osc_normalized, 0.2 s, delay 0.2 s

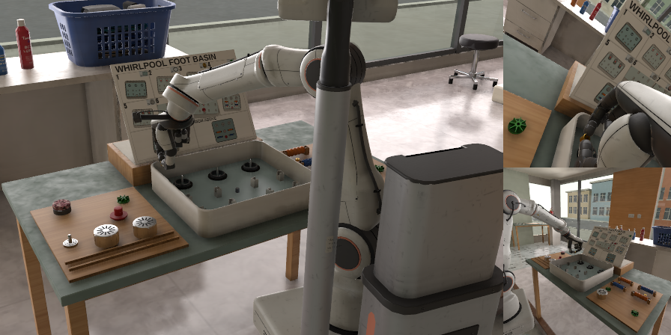R 627 272 95, 8 1 -100, 100 -1 8, 0, tips 24 50 154, 27 80 157, 9 63 90, -15 60 80, -31 60 73. Base. Camera -795 582 754, 84 -34 -42, -36 -93 2

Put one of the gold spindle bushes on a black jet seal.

[0.026, -0.074, -0.011, 0.008, 0.004, -0.218, 1.00, 0.000, 0.000, 0.000, 0.000, 0.000, 0.000, 0.000, 0.000, 0.000, 0.000, 0.000, 0.000, 0.000, 0.000, 0.000, 0.000, 0.000, 0.000]
